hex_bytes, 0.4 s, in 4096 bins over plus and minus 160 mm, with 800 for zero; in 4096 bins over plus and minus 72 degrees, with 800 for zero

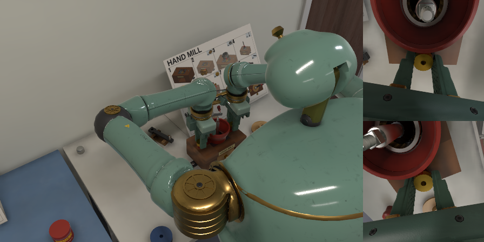R 158 833 859, -1 100 1, -40 -1 92, 25. L 44 833 780, 0 100 -1, 40 0 -92, 25. Base. Camera 1731, -2 69 73, 100 2 0

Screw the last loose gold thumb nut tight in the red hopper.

80B7FF8018017FA971A4580080380280C7FE96FA1F800800800
